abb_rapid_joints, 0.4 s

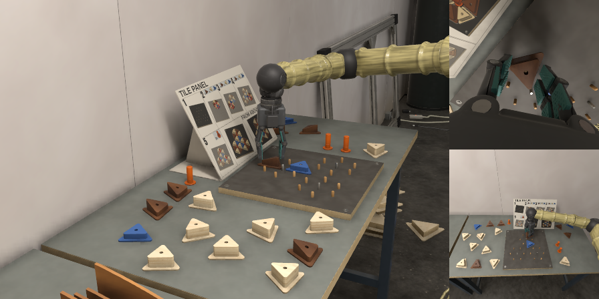R joints 66 64 114 107 -100 -95 144, 700 -387 63, 0 0 -100, -98 22 0, 54. Torso joints 664. Base. Camera 1169 1013 625, -21 -91 -35, -97 23 -3
MoveAbsJ [65.6,63.7,114.2,107.2,-99.5,-95.0,143.6], vmax, fine, tool0;
g_MoveTo 53.6;
Set_torso [664.3];
Set_base [0.0,0.0,0.0];

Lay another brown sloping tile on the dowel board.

MoveAbsJ [65.4,71.4,116.8,111.2,-95.8,-96.2,143.6], vmax, fine, tool0;
g_MoveTo 65.6;
Set_torso [665.9];
